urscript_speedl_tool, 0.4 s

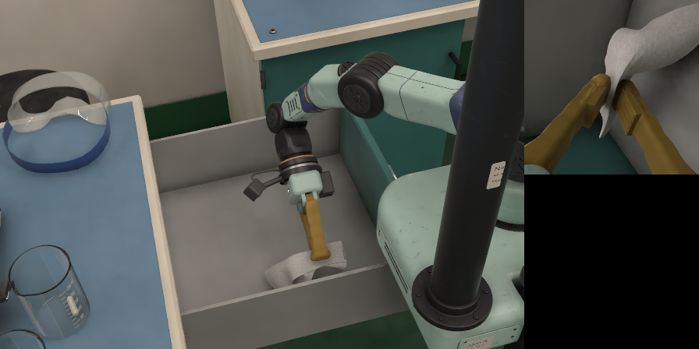R 27 824 644, 17 53 -83, -11 85 52, 5. Camera 889, -5 71 70, 100 7 0

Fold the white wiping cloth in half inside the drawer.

speedl(in_tool([0.008, -0.048, -0.027, 0.00, 0.02, -0.03]), a=5)
rq_move(238)
